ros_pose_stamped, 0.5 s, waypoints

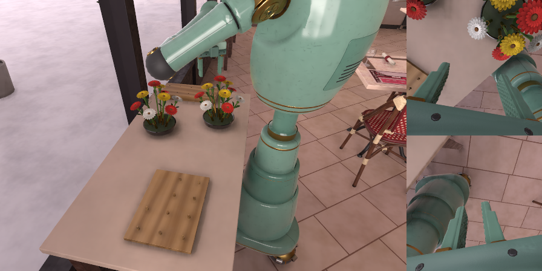R 274 -298 1004, 0 0 -100, 14 -99 0, 22. L 253 208 1130, 0 0 -100, -34 -94 0, 69. Base. Camera -444 802 1551, 60 -48 -63, -63 -78 0
right_pose: {position: {x: 0.2741, y: -0.2978, z: 1.0042}, orientation: {x: -0.998, y: -0.068, z: -0.001, w: 0.001}}
right_gripper: {position: 0.0217}
left_pose: {position: {x: 0.2529, y: 0.2082, z: 1.1304}, orientation: {x: 0.985, y: -0.174, z: 0.001, w: 0.001}}
left_gripper: {position: 0.0688}
base: {forward: 0.0000, left: 0.0000, turn_left: 0.000}

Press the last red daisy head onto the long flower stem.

finished: true
